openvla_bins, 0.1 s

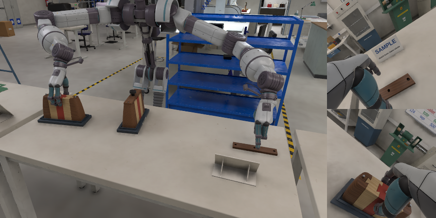R -535 -47 1233, -1 89 45, -17 44 -88, 51, tips 21 22 153, 30 93 155, 6 94 155. L 411 125 1022, -1 90 45, 28 -43 86, 63, tips 21 -1 154, 21 -114 156, 9 -55 93. Base. Camera 627, 1 -90 -44

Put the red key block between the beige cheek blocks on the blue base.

128 120 124 128 128 128 112 128 127 129 129 129 128 128 128 128 128 133 130 128 128 128 112 128 126 128 128 130 128 128 128 128 128 128 128
